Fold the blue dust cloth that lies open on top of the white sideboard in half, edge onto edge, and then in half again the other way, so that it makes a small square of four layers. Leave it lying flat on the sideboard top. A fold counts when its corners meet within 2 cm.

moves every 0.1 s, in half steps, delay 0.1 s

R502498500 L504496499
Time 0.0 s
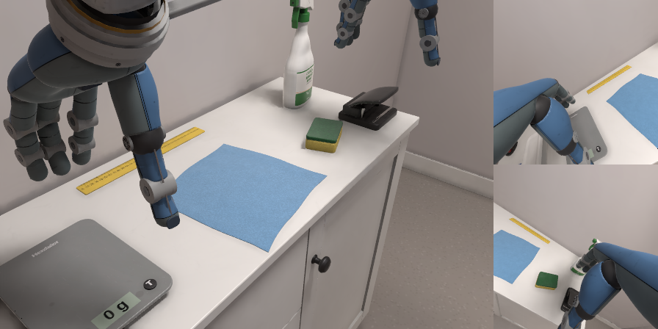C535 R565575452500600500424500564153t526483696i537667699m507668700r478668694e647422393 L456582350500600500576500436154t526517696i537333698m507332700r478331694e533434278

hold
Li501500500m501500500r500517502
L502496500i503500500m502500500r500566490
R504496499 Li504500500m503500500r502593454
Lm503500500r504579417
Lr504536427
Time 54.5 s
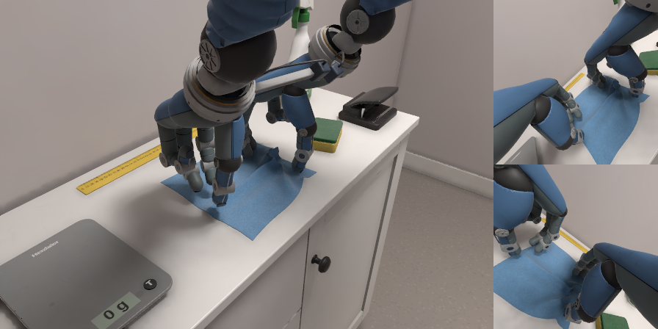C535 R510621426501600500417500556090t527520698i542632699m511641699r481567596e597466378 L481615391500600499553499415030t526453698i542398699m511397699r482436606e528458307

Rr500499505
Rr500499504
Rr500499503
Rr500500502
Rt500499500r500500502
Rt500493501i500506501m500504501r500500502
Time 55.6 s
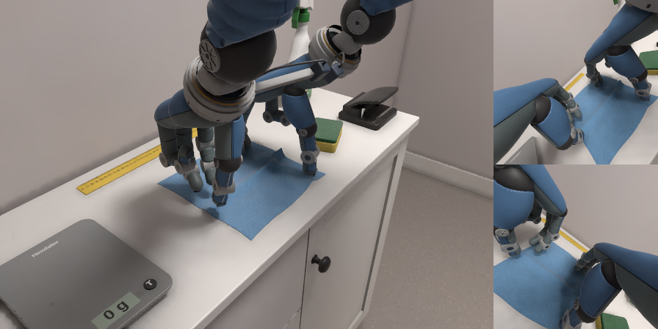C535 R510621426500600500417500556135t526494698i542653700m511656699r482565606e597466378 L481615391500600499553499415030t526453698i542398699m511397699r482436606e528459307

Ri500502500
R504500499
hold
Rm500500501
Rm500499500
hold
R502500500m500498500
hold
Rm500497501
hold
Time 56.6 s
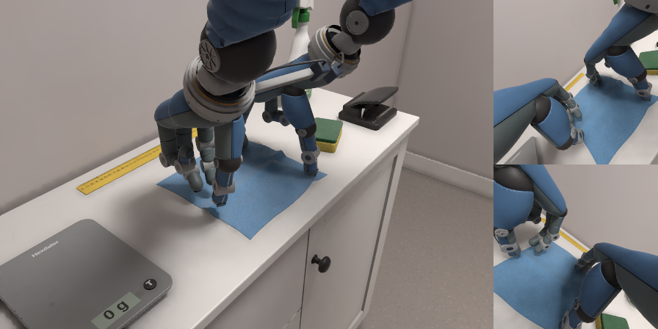C535 R510621426500600500417500556140t526492698i542657700m511660699r482565606e597466378 L481615391500600499553499415030t526453698i542398699m511397699r482436606e528458307

Rm500497501
R504500499m500497500
Rm500497500
Rm500497500
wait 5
L502500502500498500500
L503506504500496500500
Rm500499501 L501516504500494500500
L503522506500492500500
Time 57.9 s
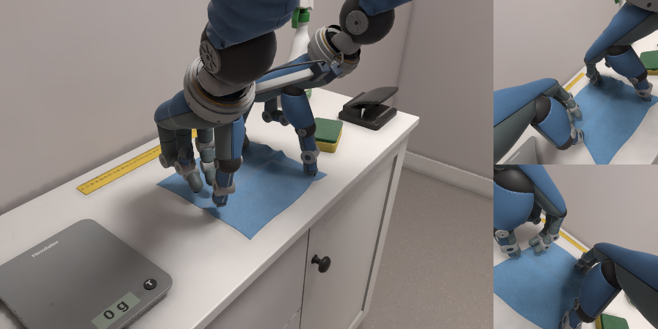C535 R509621426500600500417500556139t526492698i542657700m511657699r482565606e597466378 L481615392501600499554499416030t526453698i542398699m511397699r482436606e528459308

L503524504
R504500499 L502522502
L502516500500498502500
L502510500500498502500
hold
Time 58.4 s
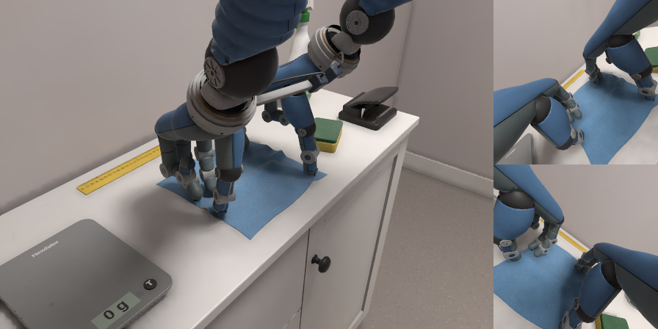C535 R509621427500600500417500556139t526492698i542657700m511657700r482565606e597466378 L481620392501600499557499418030t526453698i542398699m511397699r482436606e529462311

Rm499500500 L504502499
hold
hold
Rt500496500i500504500m500505500 Lt500505500i500494500m500495500
Rm500506500 Lt500506500i500493500
Rm500506500 Lt500507500i500493500
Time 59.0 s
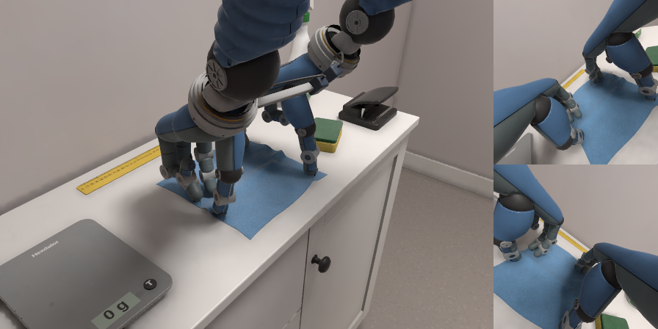C535 R509621426500600500417500556141t526491698i542658700m511657700r482565606e597466378 L480620392500600499557499418032t526454698i542397699m511396699r482436606e529463312

Rm500504500 Lt501505500i500495500
Lt501504500i500496501
hold
Lt500498500
Rm501500500 Lt500491499i500501499m500503499r500499496
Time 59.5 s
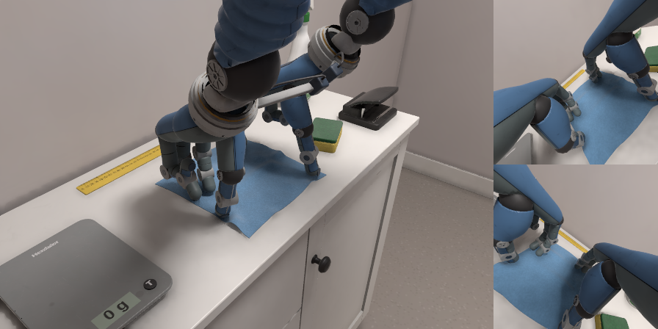C535 R509621427500600500417500556148t526488698i542661700m511663700r482565606e597466378 L481620392500600499557499418043t527460698i542390699m511393699r482436606e529463312

Lt501486498i499504499m500505499r500500495
Rm501499500 Lt501487498i499505499m500505499r500500495
Rm500499500 Lt500493499r500500495
Rm500499500 Lt499499500i500502500r500500495
Lt499503501r500499495
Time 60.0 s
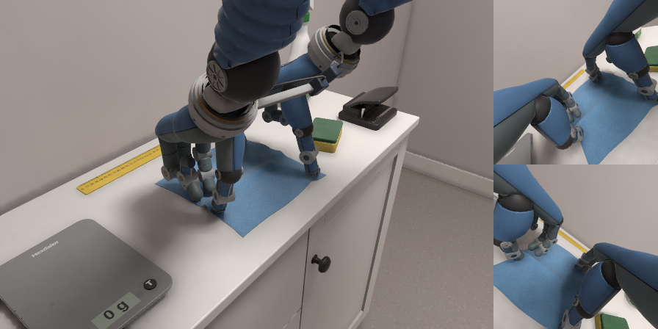C535 R509621427500600500417500556148t526488698i542661700m511663699r482565606e597467378 L481621392500600500557499418024t528446696i541395698m511398698r482435600e529463312

Rm500498500 Lt500504501i501499501m500500501r500499496
Lt500504501r500499497
Lt500504501r500499499
Rm500498501 Lr500500502
Lr500500504
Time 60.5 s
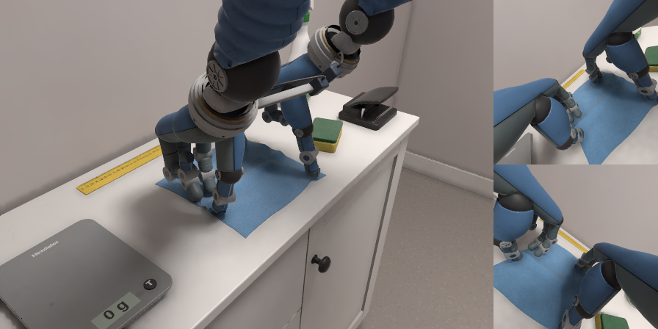C535 R509621427500600500417500556147t526488698i542661700m511662699r482565606e597467378 L480621392500600500557499418029t527451697i542395699m511398699r482434594e529463312

Lt500502501r500501505
R504496499 L504494499m500499501r500501505
R504490499m500498500 L504488499r500501504
R502480500 L502478500r500500503
R502470500500498500500 L502470502m500501500r500500503
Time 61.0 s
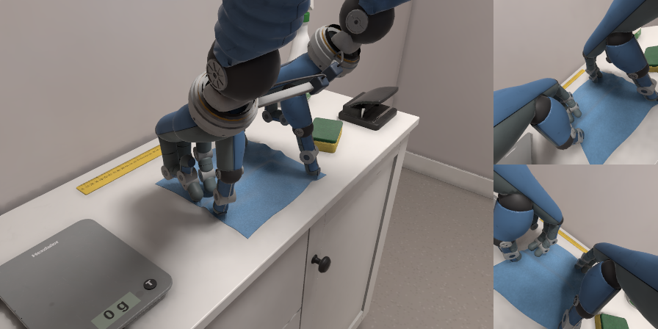C535 R510620426501600500417500556147t526488698i542661700m511661700r482565606e597466378 L481620392501600499557499418031t527453698i542394699m511397700r482435601e530462312

R500470500500498500500m500501500 L500470502t500505500i500498501m500495500r500500505
R502478500
hold
Lt500502500
hold
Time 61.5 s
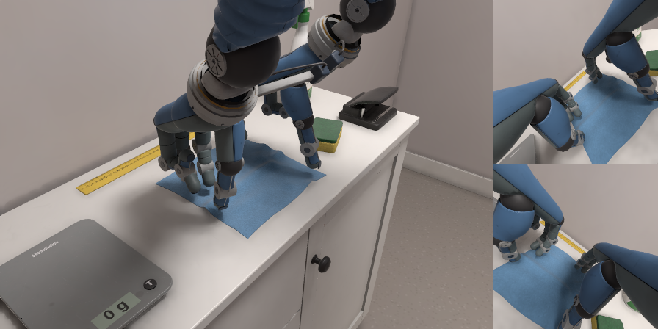C535 R509617426501600500417501556147t526488698i542661700m511661700r482565606e598464378 L480617392500600499557499418040t526457698i542392700m511392700r482435607e531460311

L504496499
hold
hold
Rt500506500i500493500m500493500 Lt500493500i500507500m500507500
Rt500512500i500488500m500488500 L502496502t500488500m500512500
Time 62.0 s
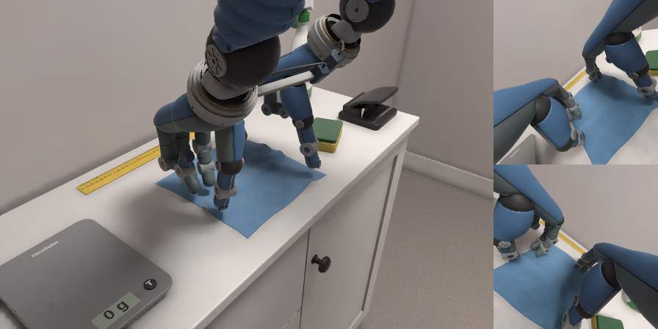C535 R509617426501600500417501556146t526489698i542661700m511661700r482565606e598464378 L480616392500600499557499418040t526458698i542392700m511392700r482435607e531460311

R502496502i500489500m500488500 Li500507500
Rt500509499i500489500m500488500 Lt500496500i500507499
R502496502500498500500t500510500i500488500m500488500 Lt500500499i500504499m500502499
Rt500512500i500489500m500488500 L502496502t501494498i499506498m500504498r500500497
R502496502t500512500i500489500m500488500 L502494502t500499500i500501500m500501500r500501500
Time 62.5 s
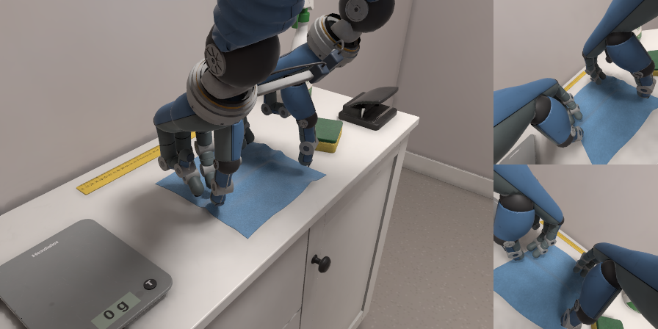C535 R509617427501600500417501555109t526506698i542641700m511641700r482565606e598464378 L480616393500600499557499418018t526447698i542403699m511404699r482435607e531460311

Rt500510500i500488500m500488500 L500494502t500495499i500502499m500503499r500500497
R502494502t500510500i500488500m500488500 Lt500492498i500504499m500504499r500500495
R502494502500498500500t500510500i500488500m500488500 L500494502t500502501i500499501m500498501r500500501
Rt500510500i500488500m500488500
R503494504t500509500i500488500m500488500 L500494502m500496501
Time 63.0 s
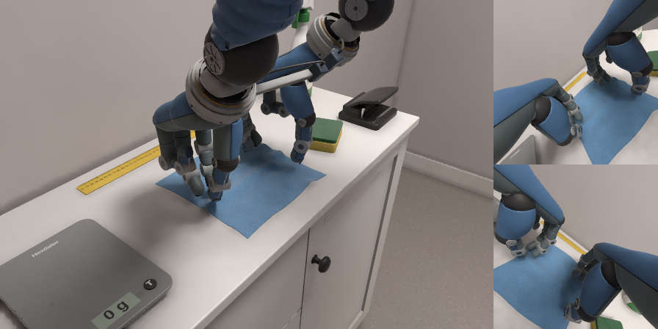C535 R509616427501600500416501554073t526523698i542622700m511622700r482565606e598463379 L480616393500600499557499418010t527442697i541406699m511407699r482436604e531460311

R503494504500498502500t500509500i500487500m500488500 L500494502
Rt500510500i500487500m500488500 L500494502
R502494502500496502500t500510500i500487500m500488500 L501494504
R502494502t500511500i500494500m500495500
Rt500511500i500495500m500494500 L501494504500498500500
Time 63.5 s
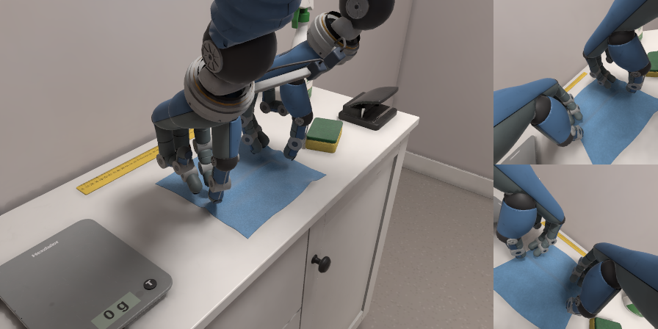C535 R509616427501600500415500553039t526537698i542602700m511603700r482565606e599463381 L479616393500600499557499418017t527446698i542404700m511404699r482436606e531460311

R503496504498498500500t500511500m500497500
Rt500503499i500495499m500496499r500500499 L500494502
R503494504500498500500t500502500i500499500m500499500r500499500 L500494502
R502494502500498500500t500504499i500498499m500498499 L500494502
R502492502500496500500t501511498i499496499m500496499r500500496 L500494502
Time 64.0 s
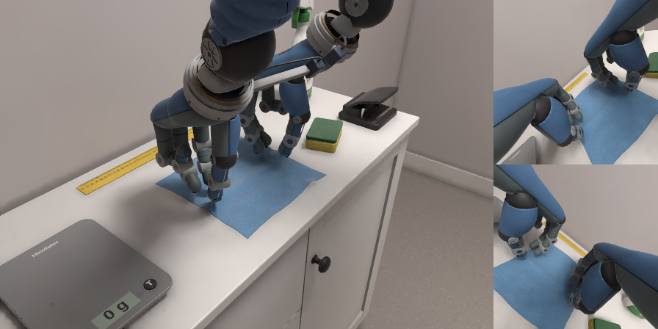C535 R509616428501600500414501552025t526547698i542598700m511599699r482564606e600463383 L479615394501600499558499418017t527446698i542404700m511404699r482436606e531460312

Rt500501500i500501500m500500499r500501500 L500494502
R503494504t500503500i500499500m500499500r500501499 L501494504
R502496502500498500500t499496501i500503501m500503501r500500503
R502496502500498500500 L502494502
R502494502 L502494502
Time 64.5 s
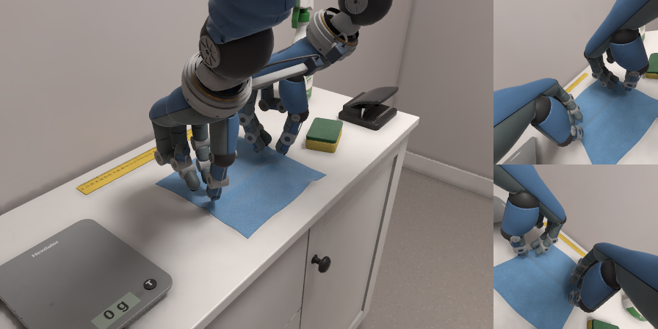C535 R509615429501600500413501550020t527552697i542597700m511598699r482565606e601462385 L479615395501600499558499418017t527446698i542404700m511404699r482436606e531460312

R503494504500498500500i500501500 L500494502
L500494502
R503494504500498500500 L500494502
hold
R502494502500498502500 L502494502
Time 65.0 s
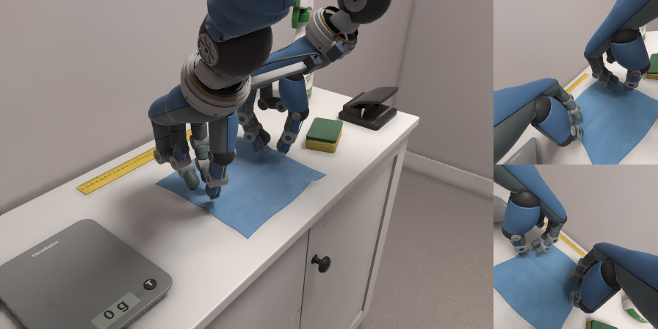C535 R509615429501600500413501549022t526550698i541599700m511599699r482565607e601462386 L478614395501600499558499418017t527446698i542404700m511404699r482436606e531460312

L502494502
R502494502500498500500 L502494502500498500500
R502496502498498500500 L502494502
R502496502 L500496502
hold
